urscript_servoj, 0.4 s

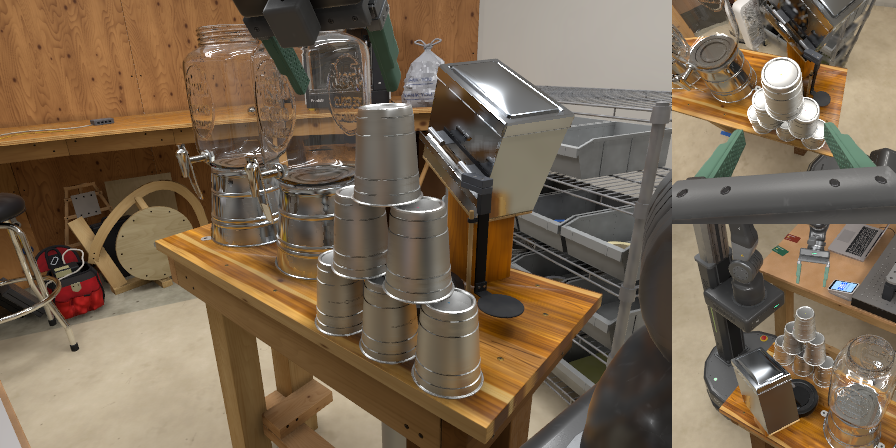R joints -21 3 101 137 -74 93, 396 22 394, 34 -58 -74, -87 -50 0, 90. Torso joints 472. Camera 20 290 410, 78 -52 -35, -57 -82 -6
servoj([-0.3681, 0.0475, 1.7590, 2.3827, -1.2922, 1.6172])
rq_move(47)
set_torso([0.472])

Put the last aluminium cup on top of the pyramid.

halt
